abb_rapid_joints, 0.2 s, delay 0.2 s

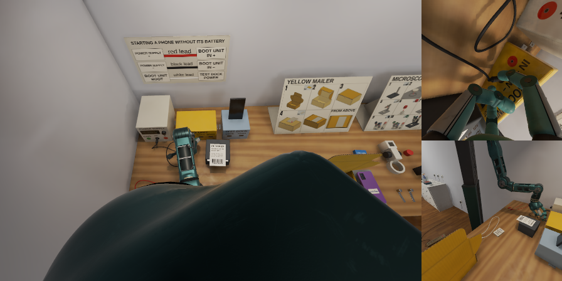R joints 30 12 82 0 -94 15, 462 -248 48, 45 -44 -78, 55 -55 63, 32, tips 0 29 107, 19 11 153, -19 11 153. Torso joints 745. Base. Head -42 62. Camera 78 -44 861, 35 -31 -88, -67 -74 0
MoveAbsJ [30.1,11.7,81.5,0.4,-94.2,14.7], vmax, fine, tool0;
g_MoveTo 32.3;
Set_thumb [0.0,29.3,106.8];
Set_index [19.0,11.0,152.6];
Set_middle [-19.1,11.0,152.9];
Set_torso [744.7];
Set_base [0.0,0.0,0.0];
Set_head [-41.9,61.9];

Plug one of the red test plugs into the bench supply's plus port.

MoveAbsJ [24.1,7.8,92.9,1.3,-102.2,37.9], vmax, fine, tool0;
g_MoveTo 32.1;
Set_thumb [0.0,30.0,106.5];
Set_index [19.3,11.6,151.8];
Set_middle [-18.9,11.1,152.9];
Set_head [-41.8,61.9];
